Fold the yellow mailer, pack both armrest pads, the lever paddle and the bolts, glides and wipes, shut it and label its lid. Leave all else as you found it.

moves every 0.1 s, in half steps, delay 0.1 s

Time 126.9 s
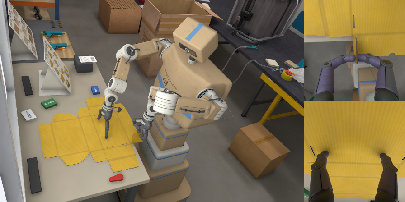C539 R488779517491600497541500409126t500424646i500575646e505684567 L542772501488599495459500591000t500511628i500496626e552671462

L468484487
Ri500490504 L457482482
L452486479e509486488
Rt500508503 L446492478
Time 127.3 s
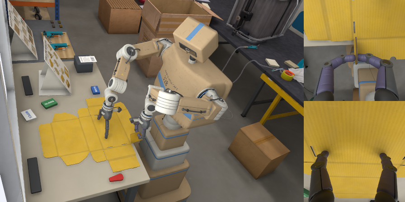C539 R488779517491600497541500409126t500425646i500575646e505684567 L537769499489599495459500591000t500511628i500496626e553669460

L445500476
Rt500509503i500489504 L450510480
L453516480
L460522483
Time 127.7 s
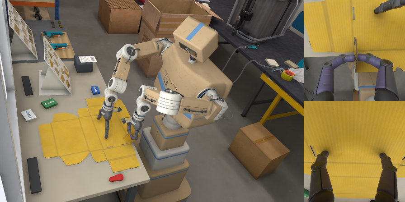C539 R488779517491600497541500409126t500425646i500575646e505684567 L527768494489599495459500591000t500511628i500496626e554668458

L468522487500496503500
Ri500488504 L487512492505486506500
Rt500510504 L508498497510474510500
L518492497513468510500t500484488
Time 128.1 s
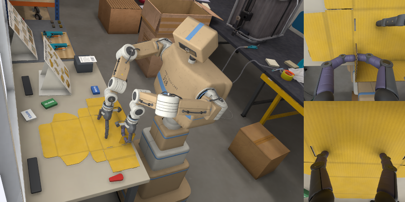C539 R488779517492600497541500409126t500424646i500575646e505684567 L521771491488599496456498590000t500512629i500496626e554672457

L519492496513468510500
Ri500487504 L520494497516466508500
L522496499518468507500
Rt500511504 L523496500520468507500i500521484
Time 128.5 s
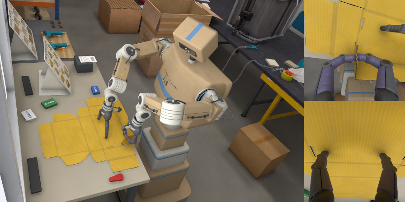C539 R488779517492600496541500409126t500424646i500575646e505684567 L524770490482598501439487578000t500511629i500496627e559672448

L526498501520468507500t500489492i500517489
Ri500487505 L528500504520468503500t500496497i500507496
Rt500512504i500486505 L530502507520468500500t500501500i500500499
L532506506519468498500t500503500i500498499
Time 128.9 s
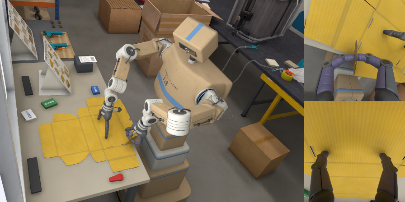C539 R488779517492600497541500409126t500424646i500575646e505684567 L530769489475596511422473556000t500511629i500495628e566675438

L531506502517468500500t500501500i500500499
L528506501513466498500t500503500i500498500e516506485
Ri500485505 L526508501508466494500t500506501i500492501e502500499
Rt500512503 L524506502504466492500t500509502i500488502
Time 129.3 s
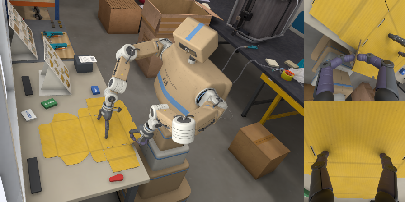C539 R488779517491600497541500409126t500425646i500575646e505684567 L537770489472595517411468532004t500514629i500493627e571678433

L526506501503466490500t500506501
Ri500484505 L526508501501466492500i500492502
Rt500513504 L524510502498466491500t500502500i500494502
L521510504497466490500t500504500i500493501
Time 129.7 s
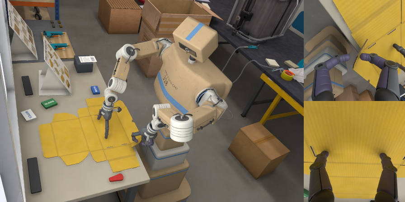C539 R488779517492600496541500409126t500425645i500575646e505684567 L542772489474596512404473507023t500521630i500482629e569678435

L519510508496466491500
Rt500514505i500483506 L519510508493466490500
L517510510493466490500
L516512511492466493500
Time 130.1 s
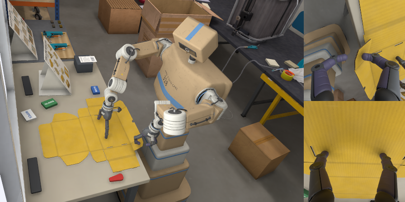C539 R488779517492600496541500409126t500425645i500575646e505684567 L547775490479598503404480482033t500525630i500476630e561678443

Rt500514505i500482505 L514512512490470497500
L506506508492480499500
hold
Ri500482505 L501498502500500500500
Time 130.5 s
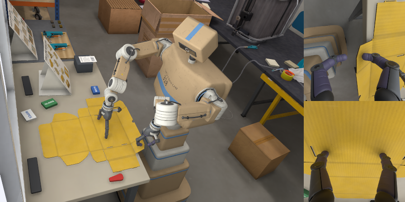C539 R488779517492600497541500409126t500425646i500575646e505684567 L549777491482598493409481463034t500526630i500475630e554679454

Ri500481506
Rt500515505
hold
Lt500499500
Ri500480506 L500500500
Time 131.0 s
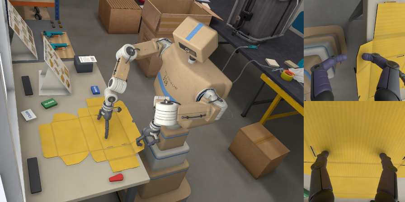C539 R488779517491600497541500409126t500425646i500575646e505684567 L549777491482598493409481463034t500526630i500475630e554679454

Rt500515505
hold
Ri500479506
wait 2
L478506521498496504500
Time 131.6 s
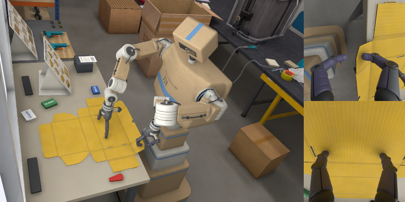C539 R488779517491600497541501409126t500425646i500575646e505684567 L549778491482598493409481463033t500525630i500475630e554679453

Ri500478506 L457510540497492510500
L450510553497494510500e471508564
L449506556498498507500
L461494544500500503500
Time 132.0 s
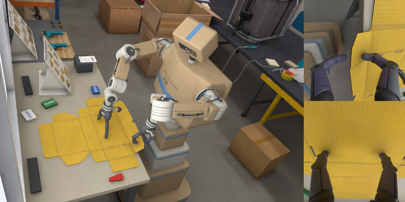C539 R488779517492600497541500409126t500425646i500575646e505684567 L543779496478597491411477460033t500525630i500475630e550681463

L474480529502500499500
Ri500477507 L476470515
L472464506
L469464496i500501500
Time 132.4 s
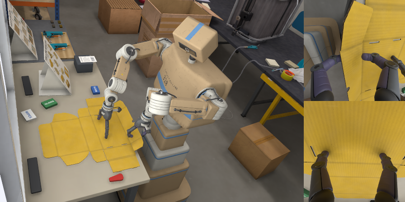C539 R488779517491600497541500409126t500425646i500575646e505684567 L534777505478597491412476460033t500525630i500475630e548678469

L466468491
Ri500477506 L462472486
L454478482500500500500i500504499
L449488478i500506498
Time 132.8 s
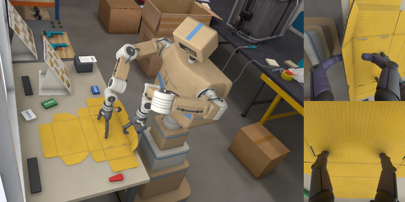C539 R488779517492600496541500409126t500425646i500575647e505684567 L527770503478597491412476460037t500525630i500471632e550674466

Ri500477506 L448498477i500508497
L452510479i500509497
Ri500477506 L450520480i500513497
L453530480i500518497
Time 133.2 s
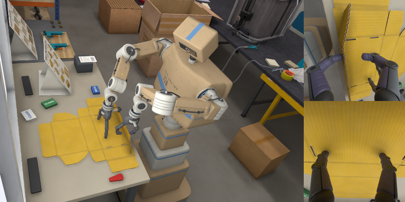C539 R488779517491600496541500409126t500425646i500574647e505684567 L519769499479597492411477460042t500525630i500466631e551674463

Rt500514504i500476506 L454538479i500523498
L457544480i500528499
Rt500513504 L466546485i500528497
Rt500513504i500484504 L473532490i500530496
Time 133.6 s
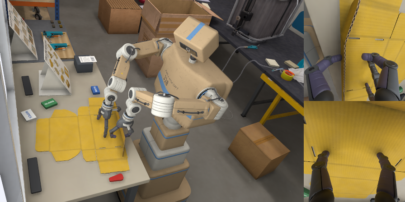C539 R487778517491599495540499408125t500426646i500568649e504684568 L512775496481598492410479461045t500525630i500463630e550679464

Rt500513504i500485504 L478528491i500531495
Rt500512504i500487503 L481522492i500532494
Ri500488503 Li500529492
Ri500489503 Li500527491
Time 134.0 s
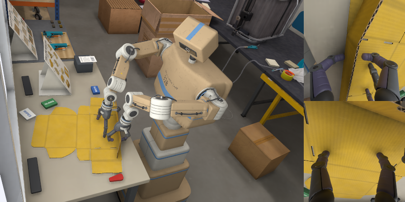C539 R486778517491599495540499408125t500426647i500568649e504684568 L509780495480598492411479461036t500525630i500472632e549683464

Rt500511504i500491503
Rt500510503i500492502 Li500526491
Ri500493502
Ri500494502 Li500523491
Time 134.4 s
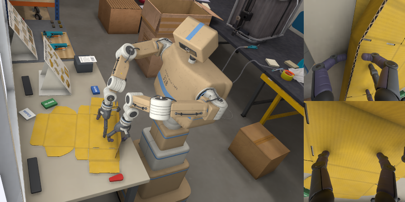C539 R486778517491599495540499408125t500426647i500568649e504684568 L509781495480598492411478461032t500525630i500476631e549683464

Rt500510503i500495502 Li500520490
Rt500509503i500496502 L487498500
Ri500496502 Li500519490
Ri500497501 Li500518491
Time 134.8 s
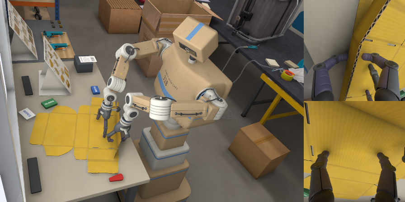C539 R486779517491599495540499408126t500426646i500569648e504684568 L509781494479597492411477461029t500525630i500478631e549683464

Rt500508503i500498501 L488494501i500517491
L498478504i500514492
Ri500497501 L506460508i500513492e503470500
Ri500498501 L518452511500498500500i500511492e506462495
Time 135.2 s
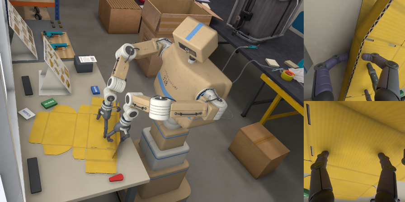C539 R487779517491599495541499409126t500425646i500571648e504684568 L509780495478597491411477461027t500525630i500481631e549682464

Rt500508503 L528456514502500496500i500509493e506470495
Ri500498501 L536466518502500493500i500503497e504476499
Rt500507503i500499501 L543476520504500492500i500498500
L544486519503500490500i500495502
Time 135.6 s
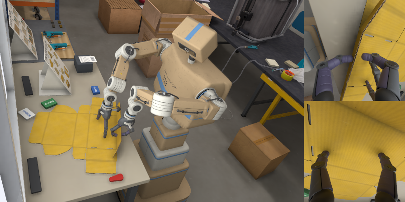C539 R487779517491599496541500409126t500426646i500572647e504684568 L514771498480598492411479460018t500525630i500490624e551675463

L543494518503500490500i500493503
Rt500506502i500499500 L538504517504500492500i500490505
Ri500500499 L532510516i500490504
L520508510500500497500i500493503
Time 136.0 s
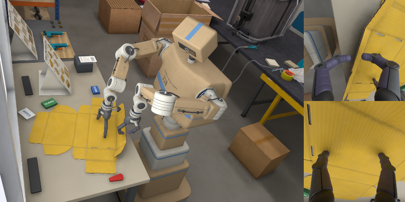C539 R487779517491599496541500409126t500426647i500572648e504684567 L523770501486599495410485460025t500525630i500483627e551674463

Rt500506502i500501500
Rt500506502 Li500498501
Rt500505502i500501501
hold
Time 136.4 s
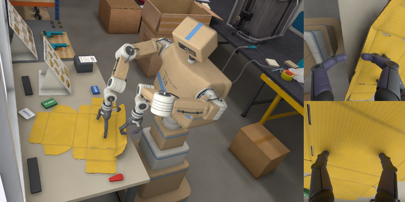C539 R487779517491599496541500409126t500425646i500574647e505684567 L525771502487599495410486460033t500525630i500476630e551675463

hold
L485496484500510503500
L469496468498522507500
L464496462497526510500
L467496462497526510500
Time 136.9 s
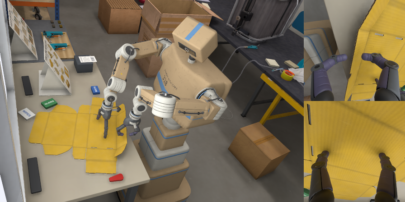C539 R487779517491599496541500409126t500425646i500574647e505684567 L521771498483599496406483470032t500525630i500476630e552675461

Rt500505502 L465496464497526510500
Ri500501499 L462494466499524508500
L459488478499516506500
L456484491i500502500
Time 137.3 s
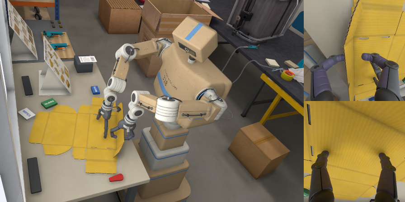C539 R487779517491599496541500409126t500425646i500574647e504684567 L512770490477597498403477487034t500525630i500474631e555674455

Rt500505502 L449488496
L448496497i500504499
L449508496
L447520492i500511498
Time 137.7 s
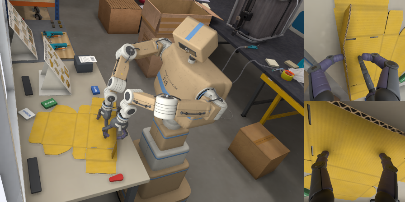C539 R487779517491599496541500409126t500425646i500575646e505684567 L502768489477597498403477489042t500525630i500466631e553674458

L451532492i500516498
Rt500504501i500499501 L454540492i500521499
L457548492i500527501
L472544496i500521499
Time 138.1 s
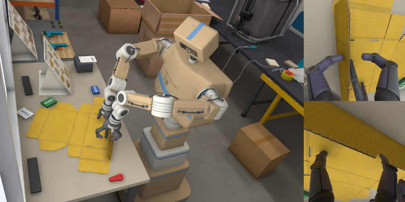C539 R488779517491599495542499409126t500422645i500575646e504684568 L495772488478598498403478488042t500525630i500466630e550679464

Ri500496502 L477534500i500518502
Rt500509504 L480538500i500518505
Rt500510504i500495502 L480534500i500518508
R497500500500500500500t500511505i500495502 L497500500500500500500t500505500i500513511
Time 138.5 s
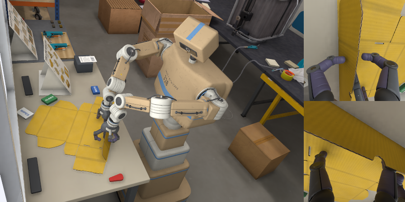C539 R486779518492600497538500408126t500421644i500577646e505685567 L493777488479598499403479489035t500525630i500473620e549683465

Rt500512505i500494502 L498498501i500511512
Rt500511505 Li500505508
Rt500510504i500495501 Li500501504
L502502506i500499504
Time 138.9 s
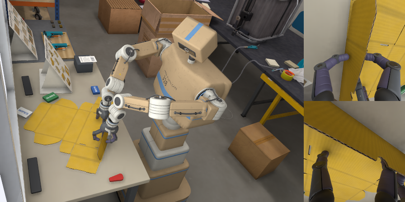C539 R485779517492600497537500407126t500425646i500575646e505685567 L493776487480598499403480490033t500529630i500479633e549682465

Li500498501
Li500498500
Ri500496502 Li500499498
Rt500508502 Li500501497
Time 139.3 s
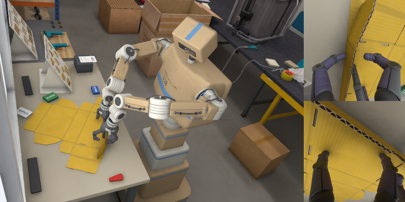C539 R485779517492600497538501407126t500426647i500574646e505684567 L493777488480598499403480490041t500530630i500472635e549682465

Li500501496
Rt500507502
Li500503497
Li500504497
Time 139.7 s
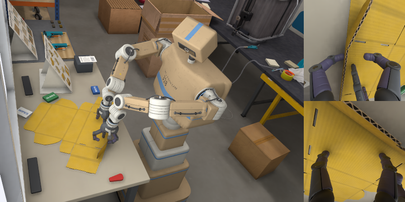C539 R485779517492600497538500407126t500426646i500574647e505684567 L493777488479598499403479490044t500530630i500469633e549682465

Li500504497
Rt500506502 L504498505500502497500t500494500i500499500
R507508502 L505500504500514493500i500498500
R507510502 L507502502499524488500t500488500i500498501
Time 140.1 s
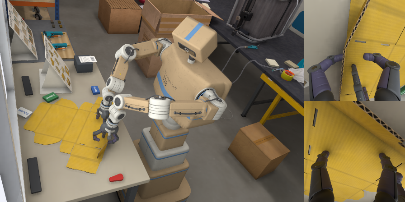C539 R485779517492600497538500407126t500426646i500573647e505684567 L493777488480598499403480490043t500529630i500469631e549682465

R507512502t500506502 L508504504499528486500t500500499i500505498
R507514502i500497501 L510504503499526486500t500498497i500514495
L510504500501516492500t500495495i500523490
Rt500506502 L510502500500506497500t500491495i500522490
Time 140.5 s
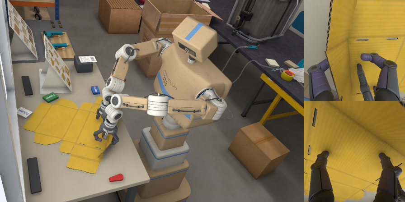C539 R485779517492600497538500407126t500425646i500573647e505684567 L495779488490600502401490511034t500522628i500471631e548683470

L509500498t500491496i500521490
L507496500t500494498i500516492
Lt500489497i500519490
Ri500498502 L500494500t500489498i500518491
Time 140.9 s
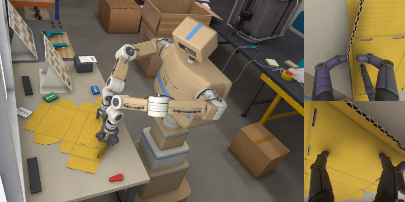C539 R485779517492600497538500407126t500425646i500573647e505684567 L497780488491600502401491512008t500511623i500486626e548683468

Lt500490498i500518491
L500496503t500491498i500518491
R510514503500496497500i500498501 L505498504500496500500t500490496i500520488
R514514505500492497500 L512498506500492500500i500522487
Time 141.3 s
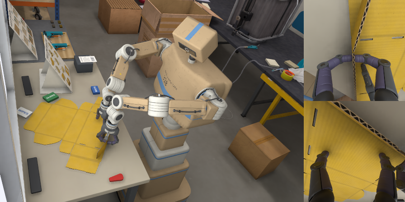C539 R485779517492600496538500408126t500425646i500574647e505685567 L497779488491600502401491512000t500505624i500489627e548683468

R518514507500484500500 L522500513500486500500t500489495i500523485
R523512510500480500500t500506503 L535500524500482500500t500489494i500523484
R526512515499476498500t500507503i500496501 L544500532502478499500t500488493i500523483
R526512518500472497500i500496501 L548502537502474499500
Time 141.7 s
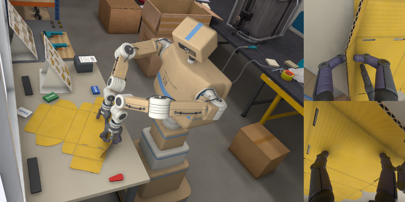C539 R488779518492600496547500412126t500424646i500575647e503683569 L502779490490600500400490501000t500505626i500490629e549682465

R524512519502470499500 L547502540502472499500
R524512519500468500500t500509503i500496501 L548500541502472499500
R527512520500468500500 L550500543502470499500
R528512517502470499500 L548500541502470499500
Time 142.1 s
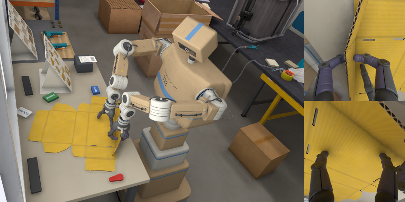C539 R492779522492600494564500423126t500424646i500575646e501681572 L512779497490599499402490482000t500505626i500490629e550682463

R528514511500472497500t500509504i500495502 L545502536502474499500
R529514508500474497500 L540502527502478499500
R525512506502480499500 L534502522502482499500
R521512504502484499500 L528502517502484499500
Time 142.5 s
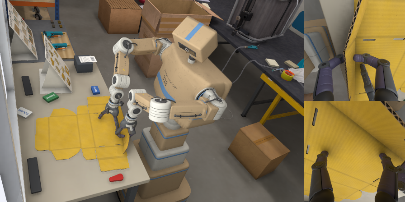C539 R496779523494600493577500436126t500424646i500575646e500679574 L520779502490599497407490465000t500505626i500490629e549684463

R515512504500488500500i500494503 L520502513502490499500
R512508503500494500500t500510503 L513502510500494497500
R510496503500508497500
R504484502500522497500t500509503e503492498
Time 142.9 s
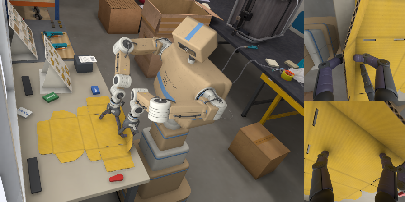C539 R498779524494600493580501439126t500425646i500575646e500679574 L523779504491600497409490460000t500505626i500489629e549685464

R492484496500526500500
R480490490500526500500t500499500i500501499
R476494488500526500500t500494498i500504499
R476496488500524500500t500493497i500504498
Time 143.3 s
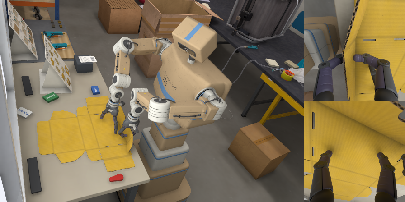C539 R495777522494600494566500424121t500432649i500570648e501678573 L523779504491600497409491459000t500505626i500489629e549685464

R476496488500524500500
R476496488498526501500
R476496488498524501500
R480500490500522500500
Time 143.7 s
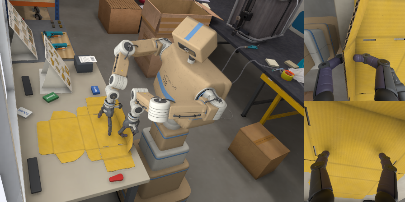C539 R490776519493600495552500415126t500426646i500573647e502680571 L523779504491600497409491459000t500505626i500489629e549685464

R490512493
R499522498498504501500 Li500524482
R503522500
R502518503
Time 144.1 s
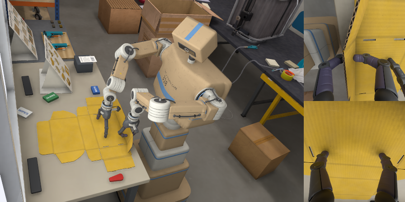C539 R487779517493600496543500410126t500425645i500574647e504684568 L523779504491600497409491459000t500505626i500489629e549685464

R502526503
R504530505t500502501
R504532505
Rt500503502i500501501
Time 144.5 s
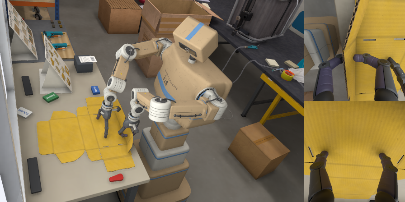C539 R487779517492600496543500410126t500424645i500574646e504684568 L523779504491600497409490459000t500505626i500490629e549685464

hold
Rt500504502
L504500502t500492496i500518488
Rt500504502 L506492501501498502500t500498499i500506497
Rt500505502 L508484501500498503500t500501500i500499500
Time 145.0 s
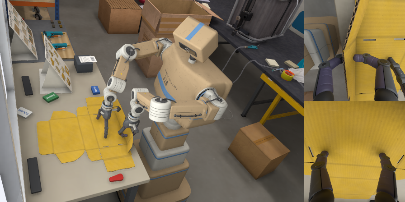C539 R487779517492600496543500410126t500424646i500575647e504685567 L523779504491600497409490459000t500505626i500490629e549685464

L509480498498498504500t500503499i500497499
L507476500498498504500t500506500i500495499
Rt500505502i500499500 L504478499498500504500t500516502i500485500e502478496
L504480499498500504500t500515502i500484500
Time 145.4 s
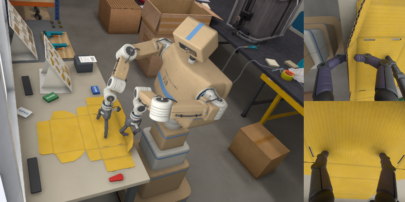C539 R487779517492600496543500410126t500424646i500575647e504685567 L525775504488599496410487459006t500509627i500487629e550682463

Rt500506502 Lt500511502i500485500
Li500496501
Ri500498500 Lt500502502i500502501
Lt500501501
